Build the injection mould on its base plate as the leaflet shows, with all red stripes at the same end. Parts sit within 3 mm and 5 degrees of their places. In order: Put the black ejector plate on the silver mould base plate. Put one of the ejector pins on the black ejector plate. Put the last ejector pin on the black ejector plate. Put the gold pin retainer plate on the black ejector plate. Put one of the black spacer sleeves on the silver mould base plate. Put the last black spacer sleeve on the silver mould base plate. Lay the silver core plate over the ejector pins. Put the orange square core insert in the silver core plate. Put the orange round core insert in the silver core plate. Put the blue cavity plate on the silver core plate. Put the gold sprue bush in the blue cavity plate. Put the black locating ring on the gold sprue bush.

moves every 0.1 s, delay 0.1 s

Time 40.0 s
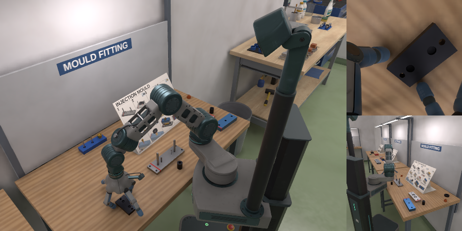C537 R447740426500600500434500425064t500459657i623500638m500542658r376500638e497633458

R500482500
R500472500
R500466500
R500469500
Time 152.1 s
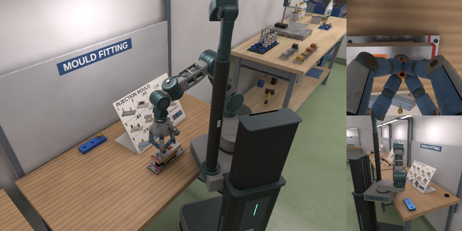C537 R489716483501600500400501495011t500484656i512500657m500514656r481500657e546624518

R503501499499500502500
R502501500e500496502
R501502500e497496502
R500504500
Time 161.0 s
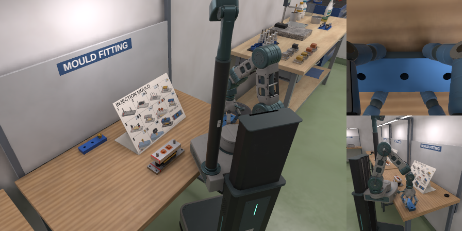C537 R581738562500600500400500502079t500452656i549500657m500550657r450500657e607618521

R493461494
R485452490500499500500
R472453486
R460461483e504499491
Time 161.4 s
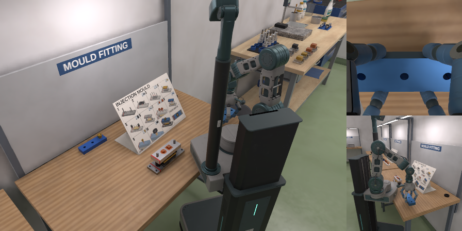C537 R577721559500600501400500501079t500452656i549500657m500550657r450500657e613615510

R449472484500499500500
R443481486
R440489487499498500500
R440494486e472501532
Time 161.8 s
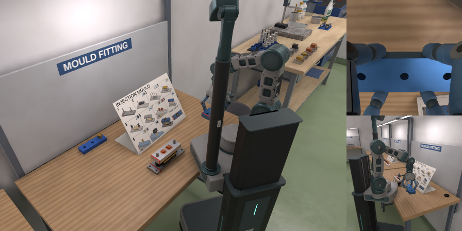C537 R555710553500600501400500500079t500452656i549500657m500550657r449500657e607615516

R442496480500498501500e470501530
R444496476e467501524
R448496468500498501500e465501518
R452496463e465502514
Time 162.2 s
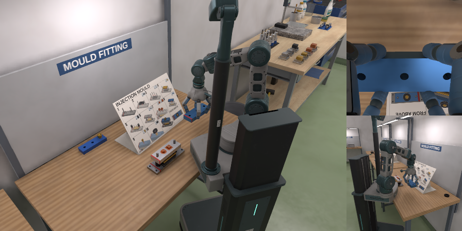C537 R530709543500600501400500498079t500452656i549500657m500550657r449500657e592616527

R458497457e466501510
R463497452499498501500e467501506
R469496448e468501503
R475497446e468500501
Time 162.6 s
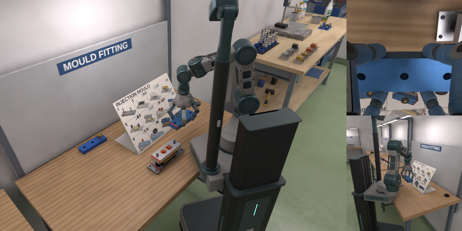C537 R512708524500600501400500496079t500452656i549500657m500550657r449500657e577616530

R479498444e467500498
R481499443500498500500e465502493
R478500447
R474503454499499501500
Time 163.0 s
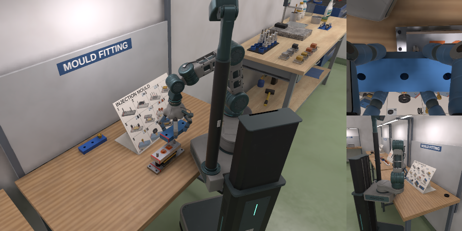C537 R503708500500600502400500495079t500452656i549500657m500550657r450500657e561618527

R477508468
R484511483
R492508494
R498502499
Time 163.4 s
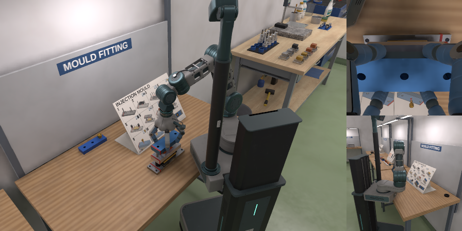C537 R494712487500600501400500494079t500452656i549500657m500550657r449500657e551620522

hold
hold
hold
hold
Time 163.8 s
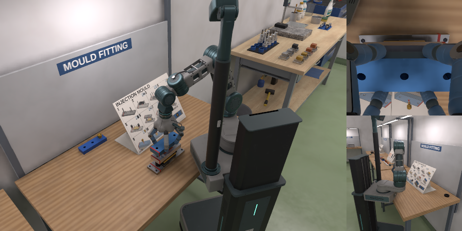C537 R494713487499600501400499494079t500452656i549500657m500550657r449500657e552620522

R501498500500499500500
hold
R500499500
R500500500
R500502500
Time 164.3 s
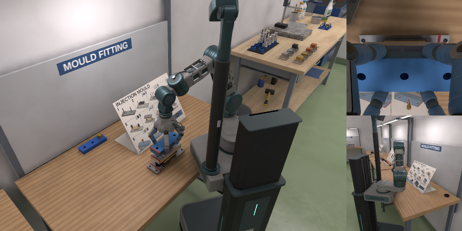C537 R494713487499600501400499493079t500452656i549500657m500550657r449500657e552620522

R501503500
R501504500
R500504500
R500504500t500527492i458499483m499456482r544499483
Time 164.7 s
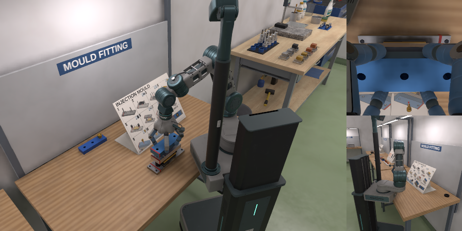C537 R494715487499600501400499493079t500452656i549500657m500550657r449500657e551621521

R500503500
R500503500
R501504500i458499483m499456482r544499483
R501504500i458499483m499456482r544499483
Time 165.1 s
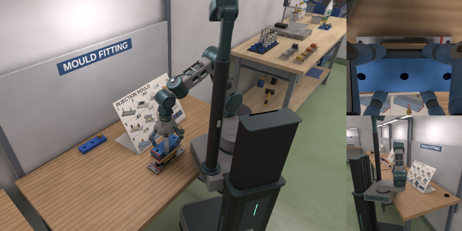C537 R494718487499600501400499493079t500452656i549500657m500550657r450500657e550621521

R500504500i458499483m499456482r544499483
R500504500i458499483m499456482r544499483
R500502500i458499483m499456482r544499483
Ri458499483m499456482r544499483
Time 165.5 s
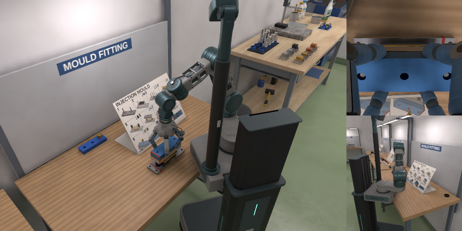C537 R494720487499600501400500493079t500452656i549500657m500550657r450500657e549621520

Ri458499483m499456482r544499483
Ri458499483m499456482r544499483
Ri458499483m498456482r544499483
Ri458499483m498456482r544499483
R501499500i458499483m498456482r544499483
Ri458498483m498456482r544498483
Ri458498483m498456482r544498483
Ri458498483m498456482r544498483
Ri458498483m498456482r544498483
Ri458498483m498456482r544498483
R500501500t500519495i469499490m499468489r532499490
Rt500506499i491500498m500490498r510500498
Rt500499500i501500500m500501500r499500500
Rt500497500i503500500m500503500r497500500
Rt500496500i504500500m500504500r496500500
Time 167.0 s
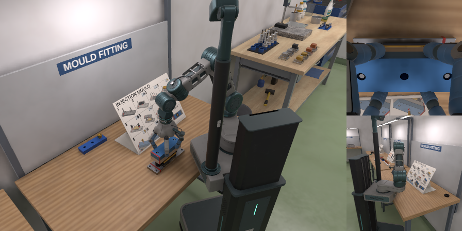C537 R494720487499600501400499493085t500449656i551500657m500553657r447500657e549621520

Rm500503500r497500500
Rt500498500i502500500m500502500r498500500
hold
Rt500498500i502500500
Rt500498500
Rt500499501i501500501
Rt500499501i501500501
R500497500
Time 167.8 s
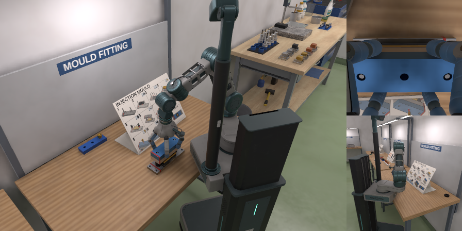C537 R494720487499600501400499493092t500444657i556500657m500556657r444500657e549622520

R500488500
R496478499500501501500
R485471498498504502500
R471470496497506504500t500507500i493500500m500493500r507500500
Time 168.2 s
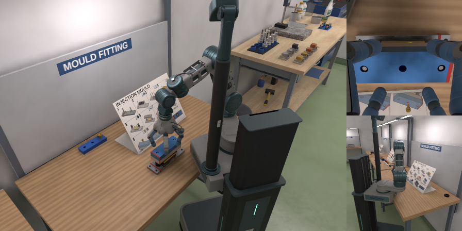C537 R491712487498600499400498496093t500444657i556500658m500556657r444500657e551620522

R459477494496507506500t500512500i488500500m500488500r512500500
R451486492495508508500t500512500i488500500m500488500r512500500
R447493492495508508500t500512500i488500500m500488500r512500500
R446497493495509507500t500512500i487500500m500489500r511500500
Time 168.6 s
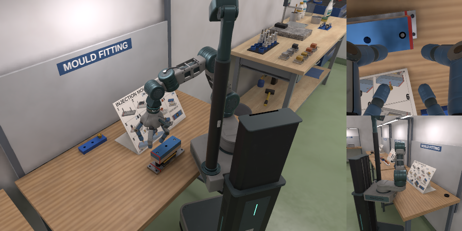C537 R471705483488599493401488508066t500458657i543500658m500543657r457500657e541622520

R446500493496510505500t500512500i487500500m500489500r511500500
R446502493497510504500t500505500i492500500m500489500r511500500
R445503495498510503500t500505500i494500499m500496500r504500500
R445503498498510502500t500504500i496500500m500496500r504500500
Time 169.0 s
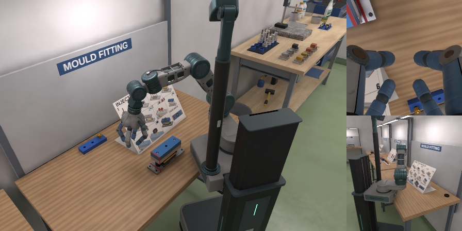C537 R447705481482598491404484523044t500468657i531500658m500531657r469500657e524629516

R445503502499511502500t500504499i494500498m500496499r504500499e458524489
R445503506500511502500t500510496i484500494m500485494r515500494e459524489
R447503511500511502500t500503499i495500499m500496499r504500499
R447503515500511502500t500506498i492500497m500492497r508500497
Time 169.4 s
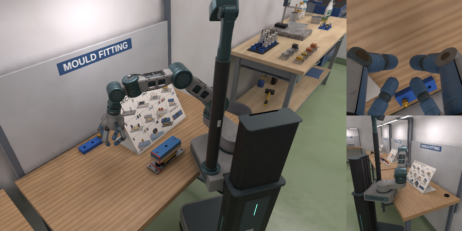C537 R424706483479598493409483538026t500477655i520500654m500522654r478500654e505638511

R450503521500511502500t500495502i508500503m500507503r494500503
R454502528500510502500t500495502r494500503
R458503535501510502500
R465503541501510502500
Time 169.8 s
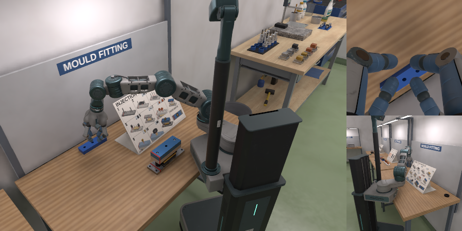C537 R404707495477597497416482552036t500472657i527500657m500528657r473500657e489647510

R477504547501509502500
R490505551500509501500
R505506550500508501500
R515509543501506501500e519496526
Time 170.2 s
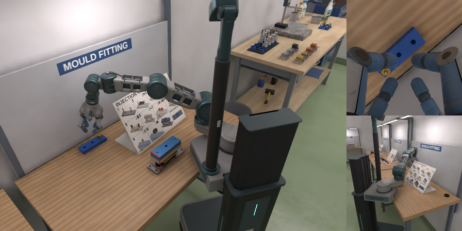C537 R398709515476597500424481562037t500472657i528500657m500529657r472500657e486650517

R518510531501505501500
R513511518500503500500
R506508507
R502503502
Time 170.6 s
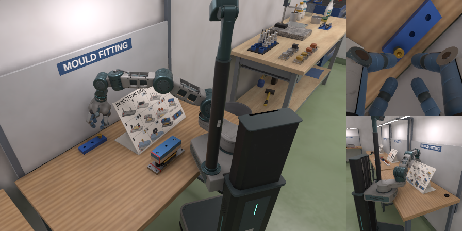C537 R404714525476597502427481565037t500472657i528500657m500529657r472500657e492649524

hold
hold
R497508500501501496500
R493518500501501492500
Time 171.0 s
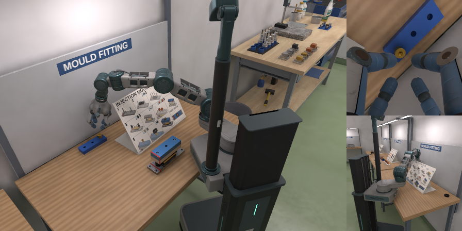C537 R404714525478598502427482566037t500472657i528500657m500529657r472500657e490650523

R491528499502500489500
R493532500502500488500
R497529499502501491500
R499525499501501495500
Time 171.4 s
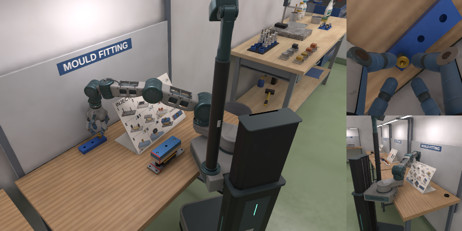C537 R401727525494600504425492566037t500472657i528500657m500529657r472500657e477661516

R500516500t500503499i495500498m500495498r505500498
R500509501t500502500i498500500m500497500r502500500
R500504500t500503499i494500498m500495498r506500498
Rt500507497i489500496m500489496r512500496
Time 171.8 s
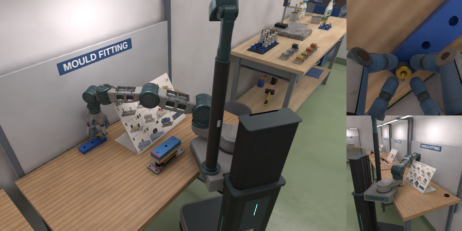C537 R401732525495600505425493566032t500474657i525500656m500525656r475500656e476664515

Rt500501500i499500500m500499500r502500500
Rt500503500i496500499m500496499r504500499
Rt500505498i491500496m500492497r509500496
Rt500508496i487500494m500488495r512500494
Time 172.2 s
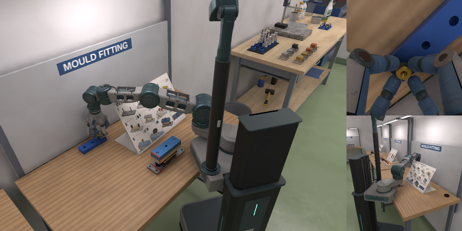C537 R401732525495600505425493566021t500479656i520500655m500519654r480500655e476664515

Rt500508497i487500494m500489495r513500494
hold
hold
hold
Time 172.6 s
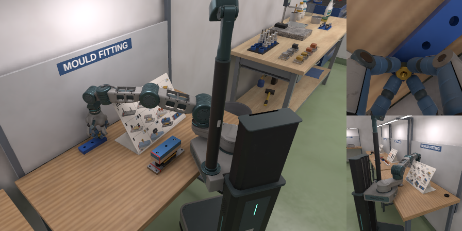C537 R401732525495600505425493566019t500480655i519500655m500518654r481500655e476664515

R501497500
R501495500
R500494500
R500494500
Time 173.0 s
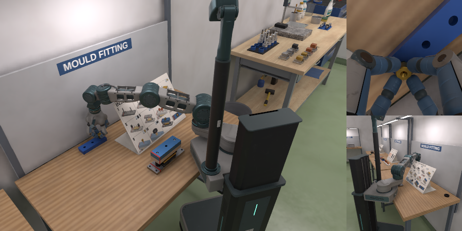C537 R401731525495600505425493566019t500480655i519500655m500518654r481500655e476663515

R500494500
R500492500
R500482499501501502500
R500471497502501504500
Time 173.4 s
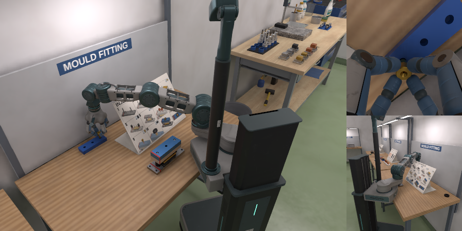C537 R401726525494600505426492566019t500480655i519500655m500518654r481500655e476661514

R501463495502502506500
R501460493503503507500
R501458493503504508500
R501456490503504509500
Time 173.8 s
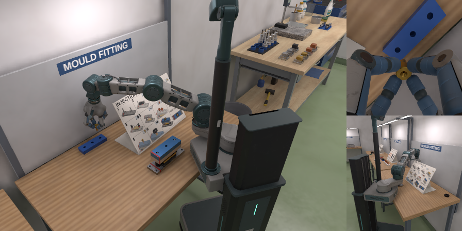C537 R400709522483598509430482569019t500480655i519500655m500518654r481500655e482649511

R503453490503505510500
R504451489503506511500
R507451488502507511500
R511454487500508510500
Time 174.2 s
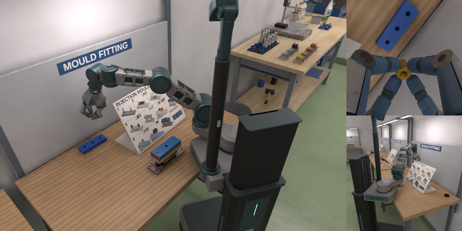C537 R402688518469594515440469574019t500480655i519500655m500518654r481500655e491637507

R517461486499511508500
R524468485497513506500e523483492
R531480482495515504500e527487498
R537491484493517502500
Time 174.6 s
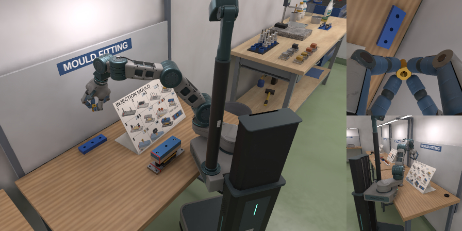C537 R411674511462591517459467585019t500480655i519500655m500518654r481500655e502629505

R539500485492518500500
R540507485491518498500
R541512487491517496500
R542514488492517496500
